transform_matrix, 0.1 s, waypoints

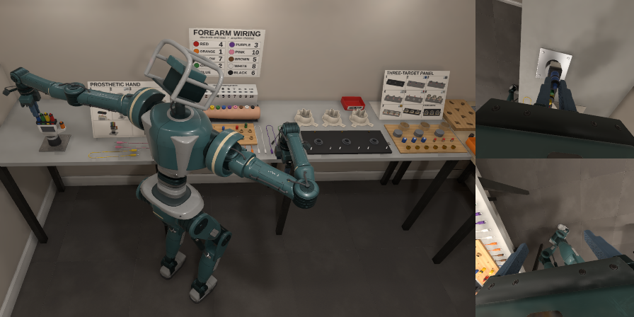R 290 -344 1022, 0 0 -100, -71 -70 0, 110. L -159 799 1006, 0 0 -100, 76 65 0, 16. Base. Camera -728 -755 2120, 60 38 -71, 59 -81 6
right matrix: 0.702 -0.712 0.000 0.290 -0.712 -0.702 -0.001 -0.344 0.001 0.001 -1.000 1.022; gripper: 0.110
left matrix: -0.654 0.756 0.001 -0.159 0.756 0.654 -0.005 0.799 -0.004 -0.002 -1.000 1.006; gripper: 0.016
base: 0.000 0.000 0.000

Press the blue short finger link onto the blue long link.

right matrix: 0.702 -0.712 0.000 0.289 -0.712 -0.702 -0.002 -0.344 0.001 0.001 -1.000 1.022
left matrix: -0.663 0.749 0.002 -0.159 0.749 0.663 0.001 0.799 -0.001 0.003 -1.000 1.006; gripper: 0.031
